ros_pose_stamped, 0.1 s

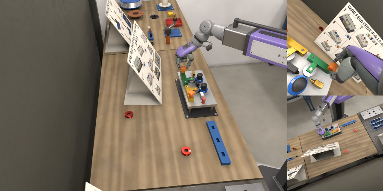R 449 -486 123, 0 0 -100, 99 -13 0, 10, tips 11 25 122, 19 66 123, 7 35 80, -8 30 73, -17 32 64. Base. Camera 822 462 834, -12 -74 -67, -98 21 -5
pose: {position: {x: 0.4487, y: -0.4859, z: 0.1225}, orientation: {x: 0.752, y: 0.659, z: -0.002, w: 0.000}}
gripper: {position: 0.0097}
thumb: {thumb_x: 0.0105, thumb_y: 0.0255, thumb_z: 0.1222}
index: {index_x: 0.0188, index_y: 0.0657, index_z: 0.1228}
middle: {middle_x: 0.0067, middle_y: 0.0348, middle_z: 0.0800}
ring: {ring_x: -0.0084, ring_y: 0.0299, ring_z: 0.0732}
little: {little_x: -0.0175, little_y: 0.0319, little_z: 0.0640}
base: {forward: 0.0000, left: 0.0000, turn_left: 0.000}

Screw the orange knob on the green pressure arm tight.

pose: {position: {x: 0.4485, y: -0.4855, z: 0.1229}, orientation: {x: 0.752, y: 0.659, z: -0.002, w: 0.000}}
gripper: {position: 0.0000}
thumb: {thumb_x: 0.0145, thumb_y: 0.0255, thumb_z: 0.1222}
index: {index_x: 0.0148, index_y: 0.0667, index_z: 0.1228}
middle: {middle_x: 0.0067, middle_y: 0.0349, middle_z: 0.0801}
little: {little_x: -0.0174, little_y: 0.0319, little_z: 0.0643}
base: {forward: 0.0000, left: -0.0002, turn_left: 0.000}
